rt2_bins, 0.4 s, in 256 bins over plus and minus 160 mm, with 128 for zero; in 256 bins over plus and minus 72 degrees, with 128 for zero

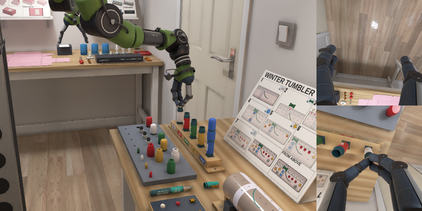R 550 -76 107, -2 8 -100, -25 96 8, 0, tips 0 -8 145, 12 8 146, -12 6 146. L 253 741 238, 0 0 -100, -100 0 0, 126, tips 0 75 145, 12 -74 147, -12 -74 147. Base. Camera 22 -1178 519, 34 88 -33, 93 -36 2

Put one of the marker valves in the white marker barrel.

0 127 128 125 128 128 128 255 128 128 128 128 128 128 128 128 128 128 128 128 128 128 128 0 128 128 128 128 128 128 128 128 128 128 128 128
